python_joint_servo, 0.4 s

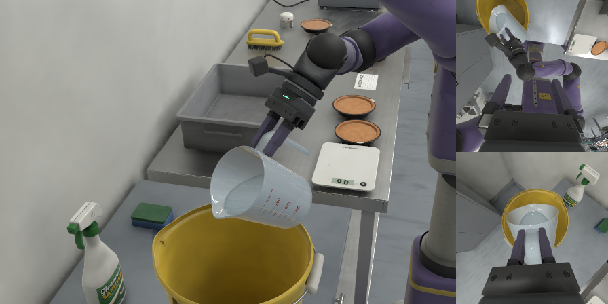R joints 56 -5 -68 98 29 -78 -145, 339 186 449, 46 54 -71, 77 -64 1, 22. L joints 133 22 -91 72 125 -115 58, 320 77 702, 0 0 -100, 0 -100 0, 68. Torso joints 736. Camera 139 945 942, 28 -79 -54, -95 -29 -6
right.servo_j([0.983, -0.086, -1.188, 1.708, 0.511, -1.368, -2.537])
right.gripper.move(0.022)
left.servo_j([2.313, 0.385, -1.580, 1.265, 2.181, -2.007, 1.017])
left.gripper.move(0.068)
torso.move(0.736)

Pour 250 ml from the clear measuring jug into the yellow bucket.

right.servo_j([1.006, -0.113, -1.177, 1.655, 0.551, -1.385, -2.555])
right.gripper.move(0.000)
left.servo_j([2.313, 0.385, -1.580, 1.267, 2.182, -2.007, 1.018])
